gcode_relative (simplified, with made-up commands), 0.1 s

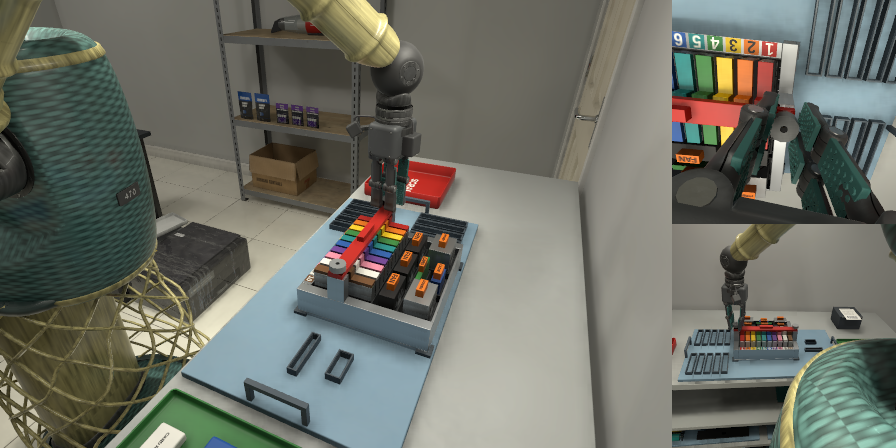R 700 101 1015, 0 -1 -100, 37 93 -1, 22. Base. Camera 784 -605 1372, -22 83 -51, 97 25 -1

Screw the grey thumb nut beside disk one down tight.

G91 G1 X0.0 Y0.4 Z0.0 A0.0 B-0.2 C-2.6 S0.0
